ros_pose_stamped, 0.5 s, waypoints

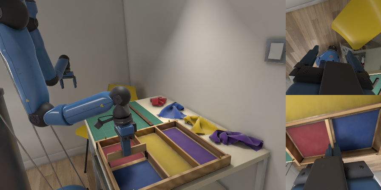R 373 -398 857, 0 0 -100, 0 -100 0, 7. L 245 639 905, 0 1 -100, 92 -39 0, 94. Base. Camera 195 -1021 1286, 37 88 -31, 91 -41 -7
right_pose: {position: {x: 0.3733, y: -0.3977, z: 0.8574}, orientation: {x: -1.000, y: 0.002, z: -0.002, w: 0.000}}
right_gripper: {position: 0.0070}
left_pose: {position: {x: 0.2451, y: 0.6388, z: 0.9050}, orientation: {x: -0.833, y: -0.553, z: -0.001, w: 0.004}}
left_gripper: {position: 0.0940}
base: {forward: 0.0000, left: 0.0000, turn_left: 0.000}

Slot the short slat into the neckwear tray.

right_pose: {position: {x: 0.3746, y: -0.3967, z: 0.8540}, orientation: {x: -1.000, y: 0.002, z: -0.002, w: 0.000}}
right_gripper: {position: 0.0002}
left_pose: {position: {x: 0.2452, y: 0.6390, z: 0.9049}, orientation: {x: -0.833, y: -0.553, z: -0.001, w: 0.004}}
base: {forward: 0.0001, left: 0.0001, turn_left: 0.000}
